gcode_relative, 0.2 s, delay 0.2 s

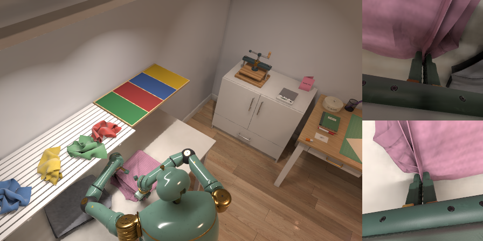R 390 116 806, 12 8 -99, 58 -82 0, 4. L 610 259 812, 21 15 -97, -58 82 0, 5. Base. Camera -406 260 2302, 65 -29 -70, -33 -94 8

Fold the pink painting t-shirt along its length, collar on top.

T1 G91 G1 X1.6 Y-3.9 Z11.9 A0.0 B0.0 C0.0 S4.1
T2 G91 G1 X1.8 Y-3.5 Z9.9 A0.0 B0.0 C0.0 S3.2
